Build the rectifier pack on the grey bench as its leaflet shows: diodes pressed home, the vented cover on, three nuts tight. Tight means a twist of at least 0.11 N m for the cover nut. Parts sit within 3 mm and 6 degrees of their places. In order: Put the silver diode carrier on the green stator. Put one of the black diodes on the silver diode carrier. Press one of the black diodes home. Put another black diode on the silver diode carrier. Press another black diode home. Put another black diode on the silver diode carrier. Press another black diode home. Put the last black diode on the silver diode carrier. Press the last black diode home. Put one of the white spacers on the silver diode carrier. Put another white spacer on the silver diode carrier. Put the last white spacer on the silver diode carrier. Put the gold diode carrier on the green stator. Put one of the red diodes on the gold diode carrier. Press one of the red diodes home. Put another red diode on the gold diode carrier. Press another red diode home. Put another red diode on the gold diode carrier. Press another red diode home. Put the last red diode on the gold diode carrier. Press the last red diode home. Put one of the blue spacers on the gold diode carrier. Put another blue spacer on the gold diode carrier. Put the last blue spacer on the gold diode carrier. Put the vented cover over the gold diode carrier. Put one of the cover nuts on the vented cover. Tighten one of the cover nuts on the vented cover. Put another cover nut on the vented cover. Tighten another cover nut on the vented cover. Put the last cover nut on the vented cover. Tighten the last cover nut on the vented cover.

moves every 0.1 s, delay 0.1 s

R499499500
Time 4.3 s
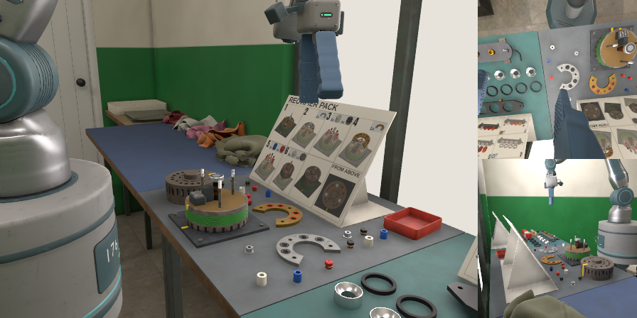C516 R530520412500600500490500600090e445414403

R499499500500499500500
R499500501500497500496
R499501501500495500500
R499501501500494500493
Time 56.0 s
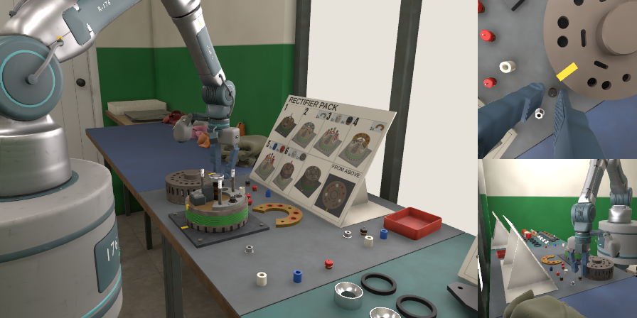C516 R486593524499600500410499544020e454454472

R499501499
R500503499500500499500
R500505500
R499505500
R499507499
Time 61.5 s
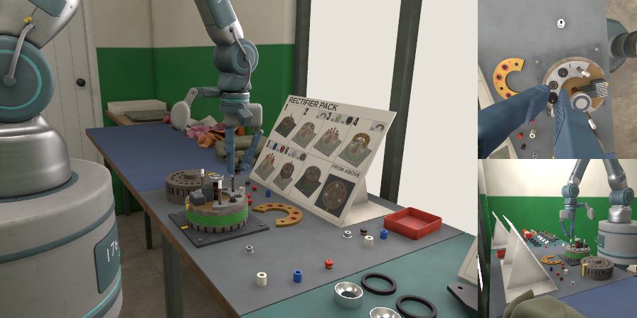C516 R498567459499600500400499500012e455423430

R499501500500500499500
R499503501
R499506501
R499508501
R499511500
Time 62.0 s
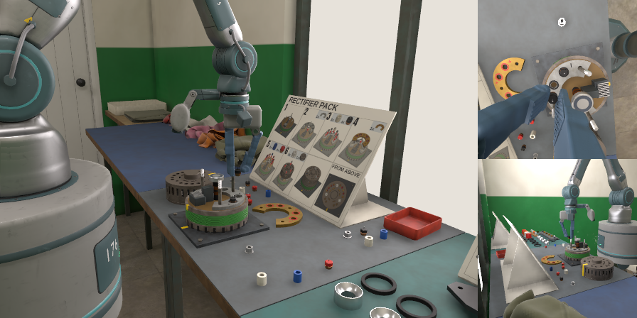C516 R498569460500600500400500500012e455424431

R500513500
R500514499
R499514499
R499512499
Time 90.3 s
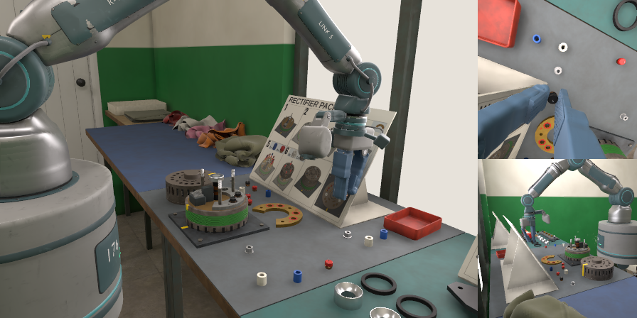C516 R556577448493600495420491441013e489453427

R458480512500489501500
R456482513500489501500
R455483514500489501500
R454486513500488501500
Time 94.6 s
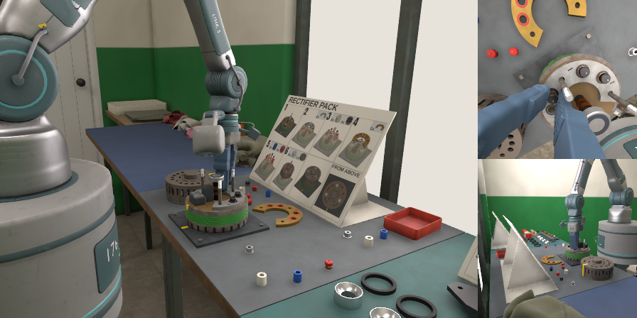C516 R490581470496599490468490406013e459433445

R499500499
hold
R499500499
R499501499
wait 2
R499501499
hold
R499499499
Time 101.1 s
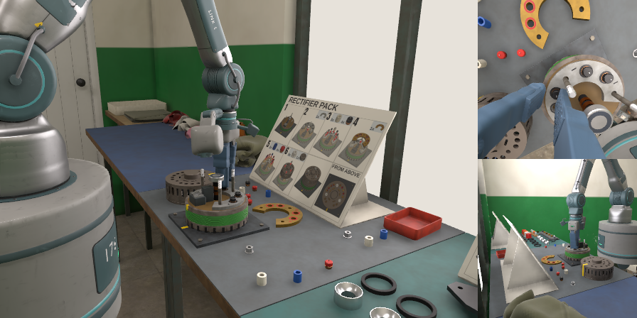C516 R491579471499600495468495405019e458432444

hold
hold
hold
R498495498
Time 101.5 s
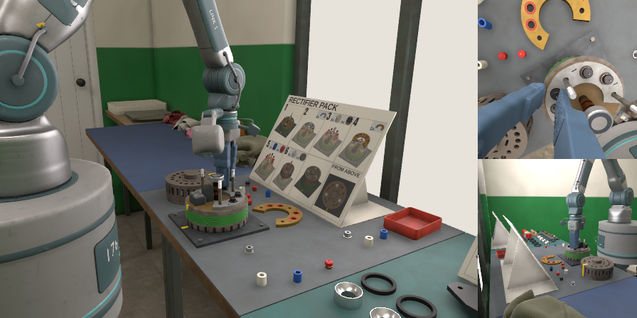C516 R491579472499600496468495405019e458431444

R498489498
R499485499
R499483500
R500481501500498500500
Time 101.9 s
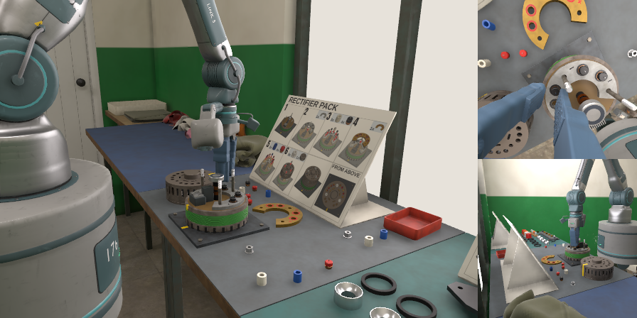C516 R491575471499600495468495405019e456429442

R501479501500495500500
R502477504500494500500
R503476509500493500500
R504478518499492500500
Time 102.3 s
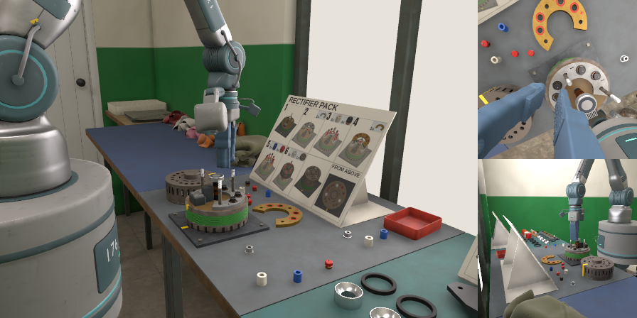C516 R492566473499600495474495403019e452425439

R507481526499491500500
R510486533500491500500
R512491537500490500500
R513494540500489500500
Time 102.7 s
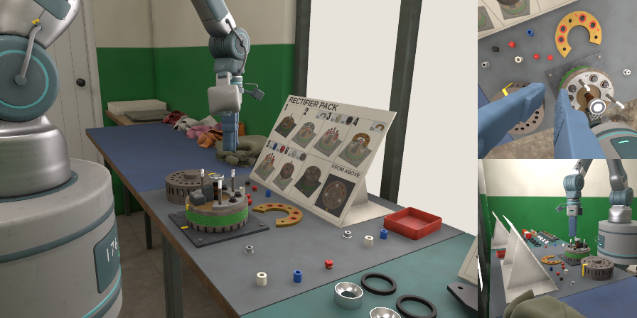C516 R496560485500600494487494401019e450425441

R513497543500488500500
R513499544500488500500
R514501543500488500500
R514505542500488500500
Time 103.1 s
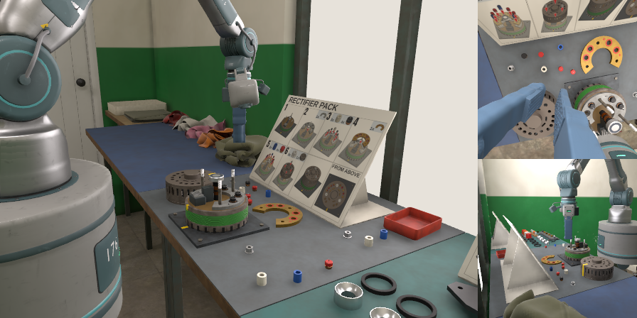C516 R502559504501600493505493400019e453433451

R513511539501488500500
R510520532501488499500
R508528524501488499500
R505532515500489499500
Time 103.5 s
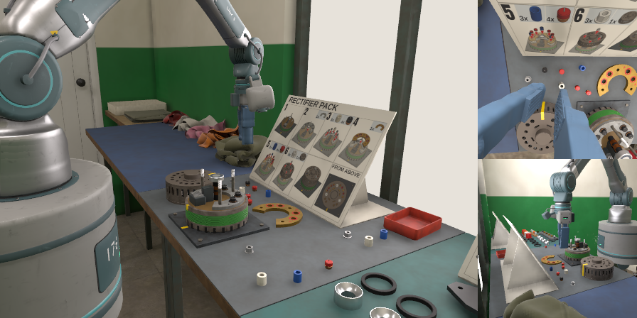C516 R507566520502600492523492403019e458444462

R504533508500489499500
R502531503501490499500
R500527501501491500500
R499523500500492500500
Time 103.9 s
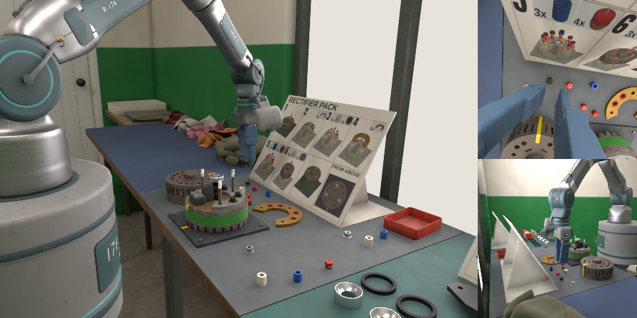C516 R509580523503600492538492408019e461455468

R499520500500493499500
R499517499500494499500
R500515498500494499500
R500513499
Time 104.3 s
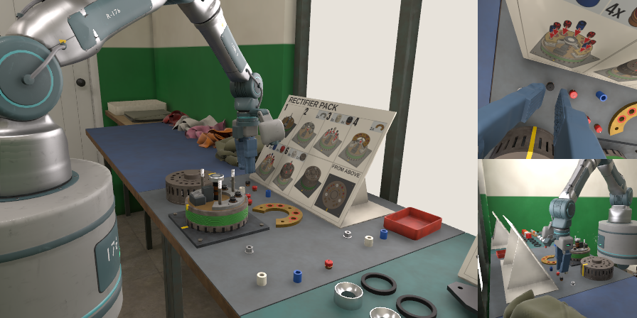C516 R509589524504600492547491412019e463461471

R499511499501499500500
R499505499
R500500499
hold
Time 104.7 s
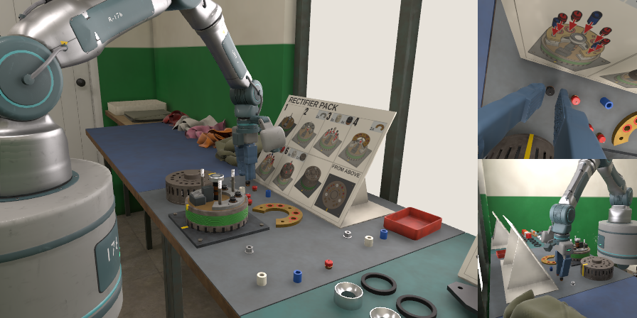C516 R509593524504600493549492413019e464463472

hold
R499499499
R498500499
R498501500
R498501500
R499501500499500500500
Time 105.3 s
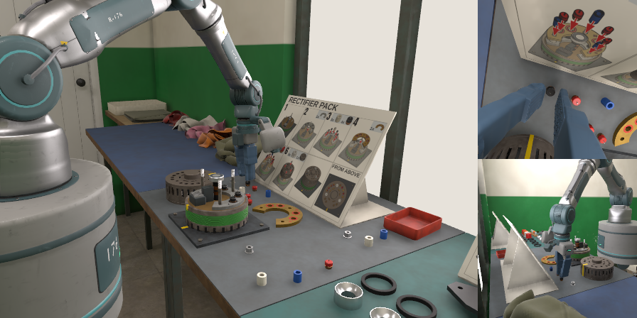C516 R509593524505600493549492413019e464464473

hold
hold
hold
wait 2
R498500499
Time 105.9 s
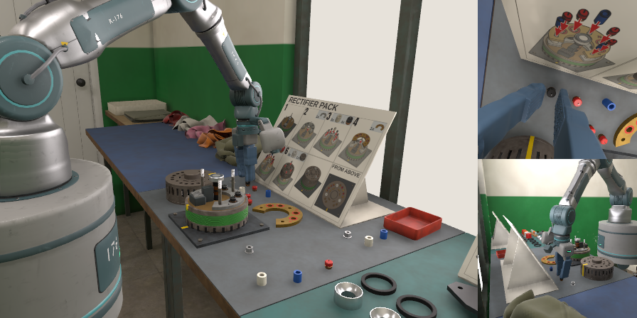C516 R509594524504600492549491413019e464465473

R498502499501500500500
R499504499
R500504499
R500505499
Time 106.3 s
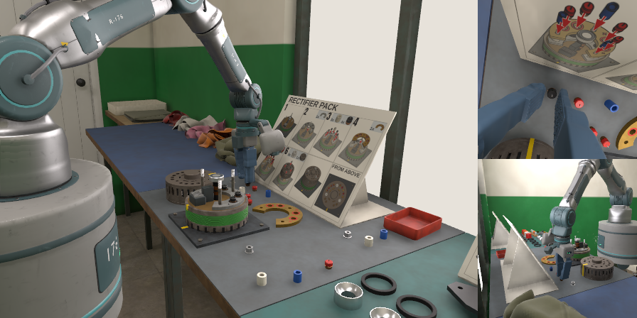C516 R509596524504600493549491413019e464465473

R499505499
R499504499
R499503499
R499502499
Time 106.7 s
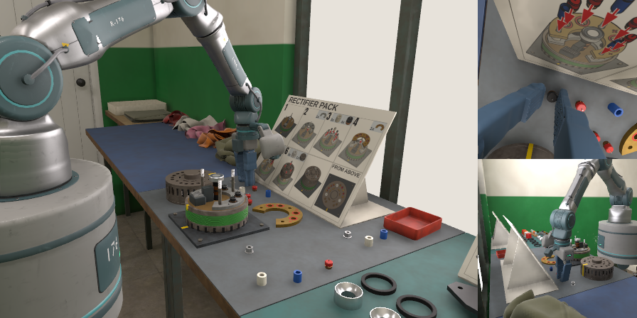C516 R509598524504600493549491413019e465467474

R499501499
hold
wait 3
R499498499500500500496
hold
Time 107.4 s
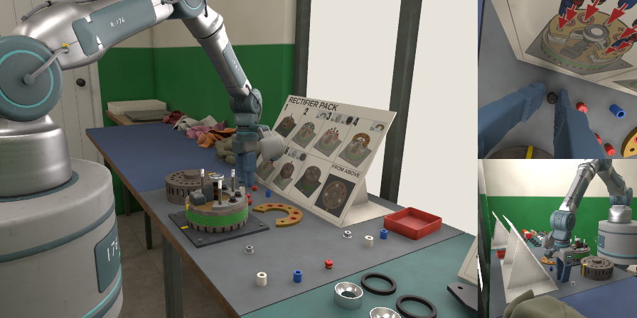C516 R509599524504600493549491413019e465468474

hold
hold
hold
hold
R499499499501500500495
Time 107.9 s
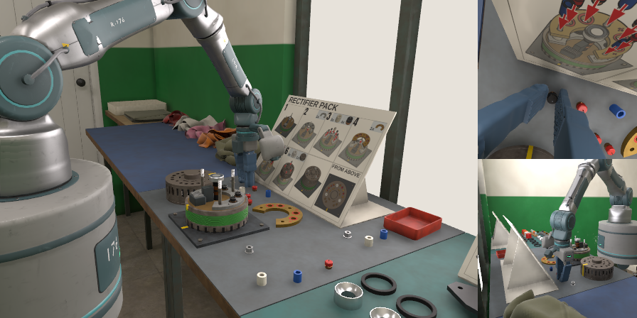C516 R509599524504600493549491413015e465468474

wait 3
R499499499500500500496
hold
hold
R499493499
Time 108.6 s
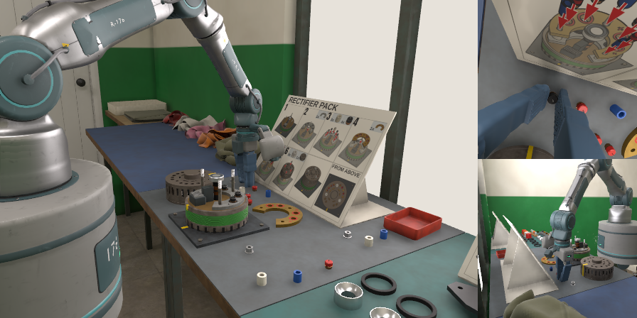C516 R509599524504600493549492413014e465468474

R499487499
R499482498500501500500
R499481498499502500500
R498478496499503500500
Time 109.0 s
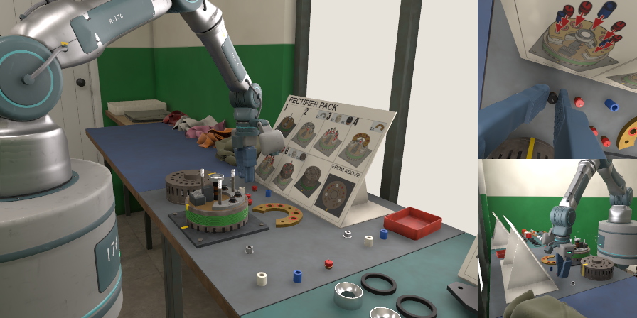C516 R508594524504600493548492413014e464465473

R496475493499503500500
R494471488500503499500
R492469483500504500500
R489468477500504500500
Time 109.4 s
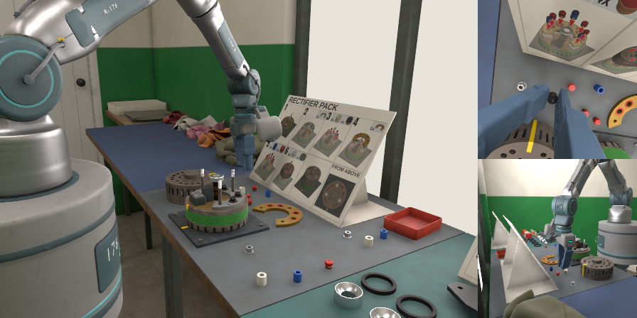C516 R507584521505600492544491411014e462457470

R487469472499504500500
R485470466499504500500
R484472462499505501500
R483475460499505501500
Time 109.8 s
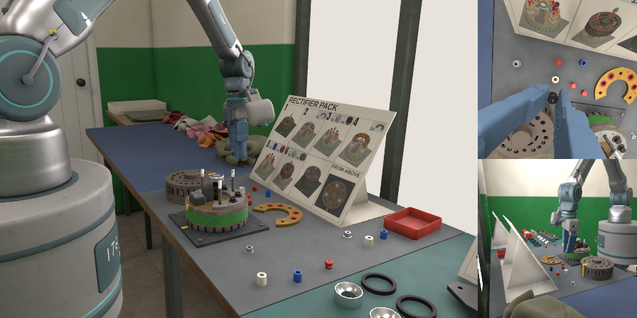C516 R501571508504600492538491408014e457443460

R482480459498505500500
R481485458498505500500
R481490459499505500500
R483494462499504500500
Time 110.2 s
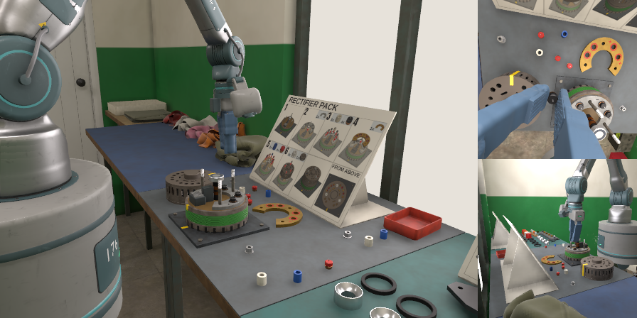C516 R494564491504600491531490406014e450430449

R485496466499504500500
R487498470499504501500
R488501474499503501500
R490502478499503500500
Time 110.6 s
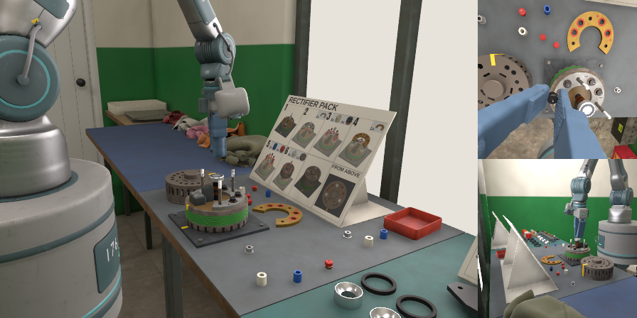C516 R488563478503599490526490404014e447424441

R492502482
R494504486
R496506490500501500500
R497505495
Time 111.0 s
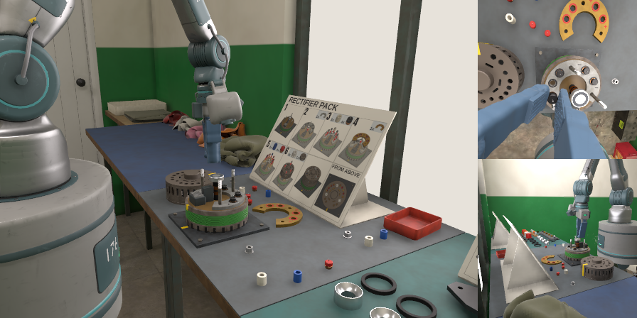C516 R485565471503599490523489403014e446422438

R498501498
hold
hold
R500499499
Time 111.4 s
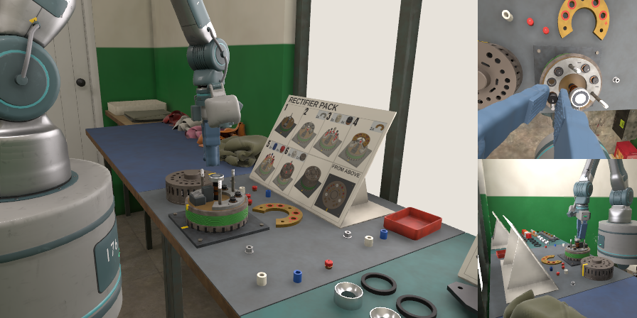C516 R484566470503599489523489403014e446423439

R500500498
R500501498
R500501498499500500500
hold
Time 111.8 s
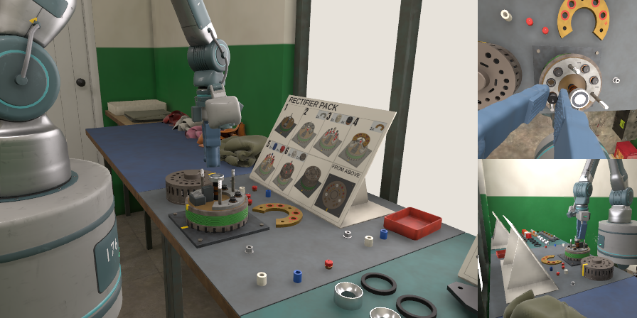C516 R485567470503599489523489403014e447423439

R499500499
hold
R499499498
hold
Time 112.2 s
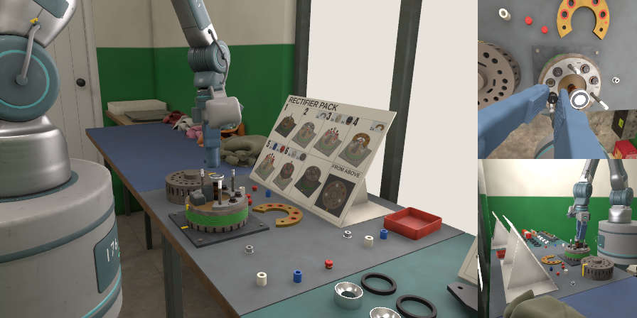C516 R485567470502599488523488403014e447423440

hold
R500501499
R500503499
R499506500
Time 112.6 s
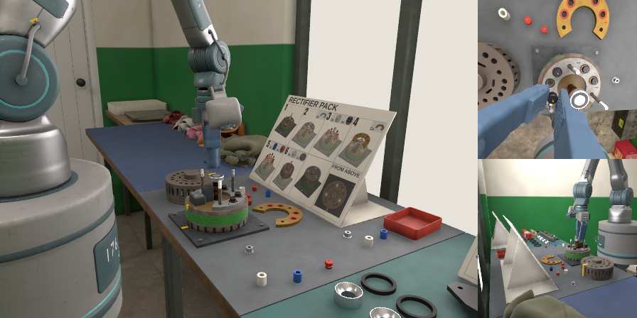C516 R485568470502599488523488403014e447424440

R499509500
R499512499
R499513499501500499500
R499514499
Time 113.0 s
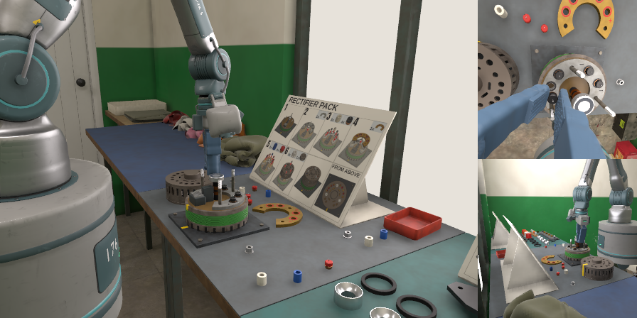C516 R485572470502599488523488403014e450426442

R499514499
R499513499
R499510499
R499507499
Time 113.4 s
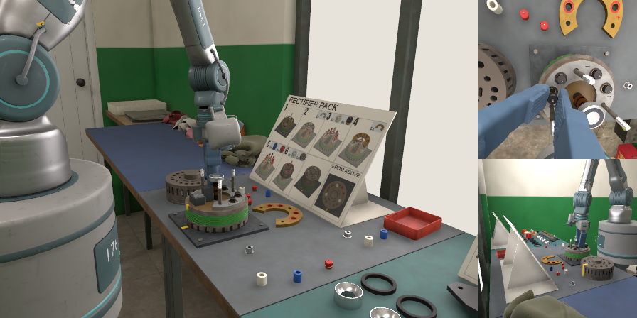C516 R485579470503599489522489403014e453429446

R499505499
R499502499
hold
hold
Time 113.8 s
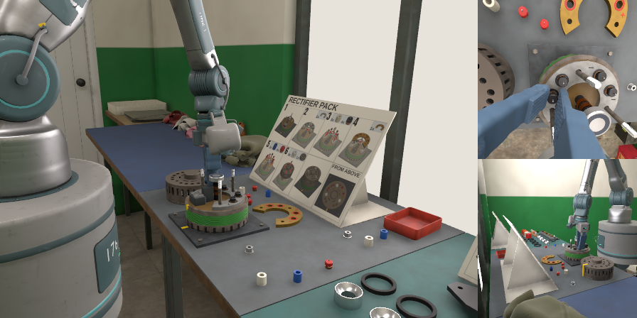C516 R485581470503599489523489403014e454431447

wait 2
R499499498
hold
R499500498
hold
R499500499
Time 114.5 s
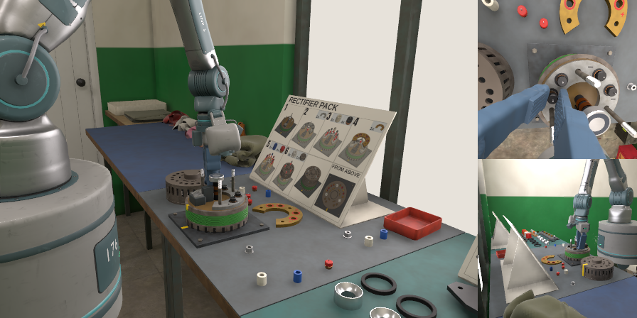C516 R485581470503599489523489403014e454431447

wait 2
R499500499
hold
R499500499
R499500499
hold
R499501499
hold
R499501499
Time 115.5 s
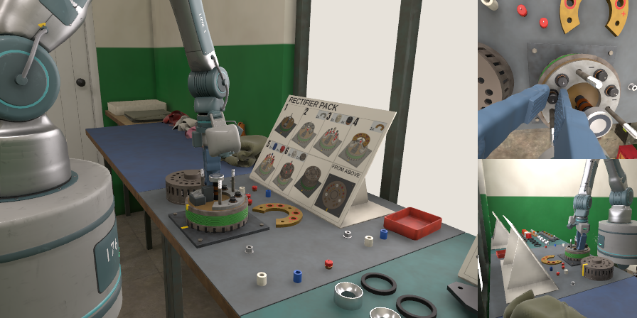C516 R485582470503599489522489403014e455431447

R499499499
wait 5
R499499499500500500514
R499498499500500500506
hold
hold
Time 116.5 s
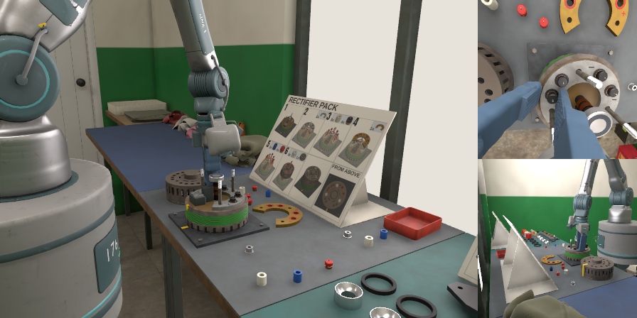C516 R485582470503599489523489403028e455431447

hold
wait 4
R499497499
R499495499
R499493499
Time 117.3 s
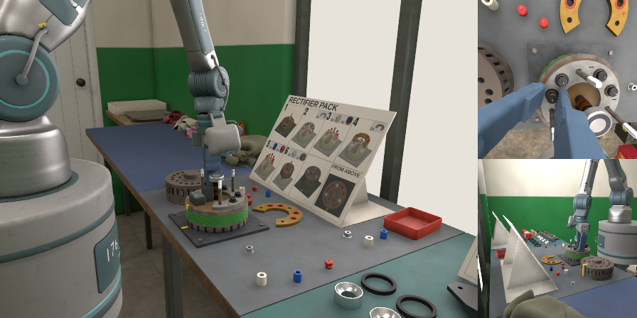C516 R485581470503599489523489403020e454431447

R499492499
R499491499
R499492500501500500500
R499496501502500501500
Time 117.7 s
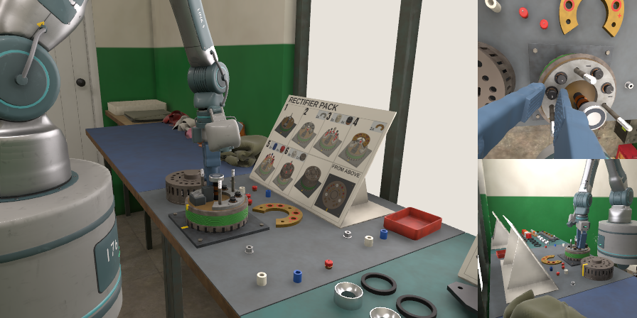C516 R485578470503599489522489403020e453429446

R499498502504499502500
R499499503505500502500
R499499502504500501500
hold
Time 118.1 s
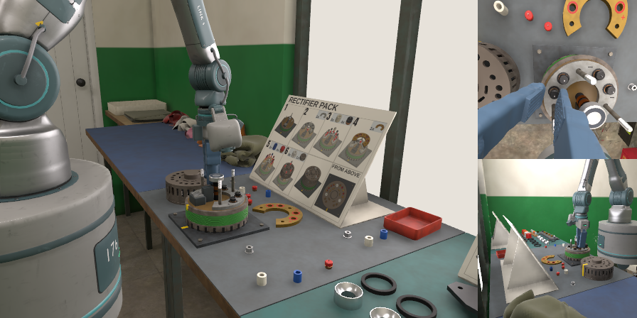C516 R484578471501600494523494403020e453429444

R499499500
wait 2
R499499499
hold
R499500499
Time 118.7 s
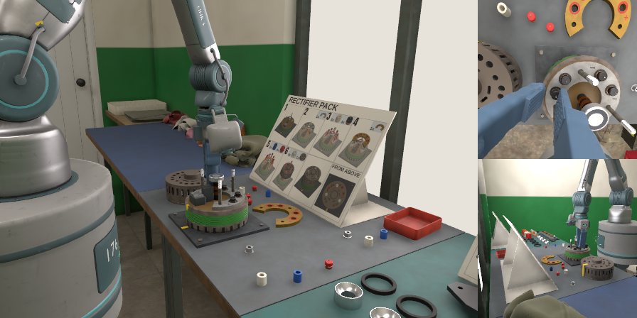C516 R484578471501600495523495403020e453429444

R499500499
R499500499
R499501499
hold
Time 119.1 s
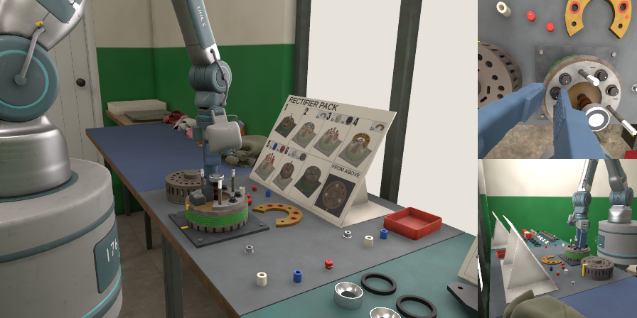C516 R484578471501600495523495403020e453429444

R499502499
R499503499
hold
R499504500
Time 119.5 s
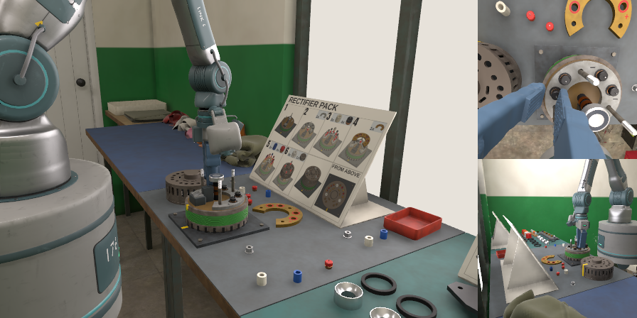C516 R484579471501600495523495403020e454429444

R499504500
R499504500
R499505500
hold
R499506500
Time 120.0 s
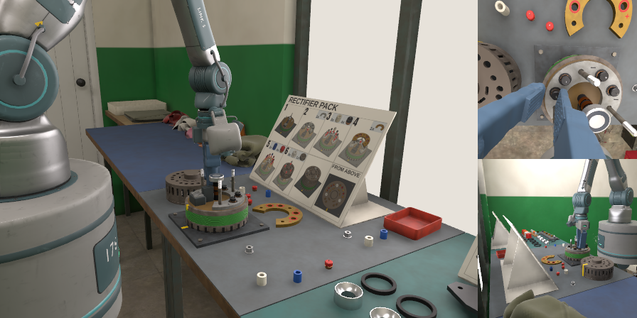C516 R484579471501600495523495403020e454429445

hold
R499506500
R499506500
R499507500
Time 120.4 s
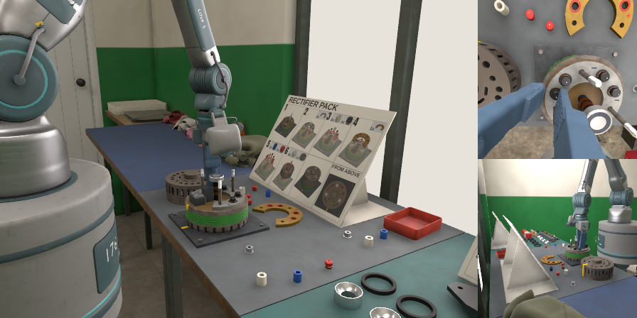C516 R484580471501600495523495403020e454430445

R499508499
hold
R499509500
R499510500
R499499500
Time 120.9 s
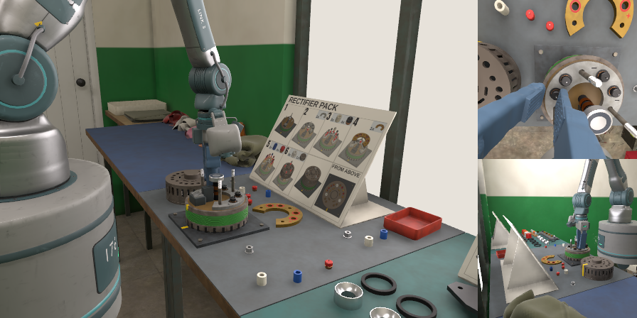C516 R484580471501600495523495403020e454430445

hold
R499500499
hold
hold
hold
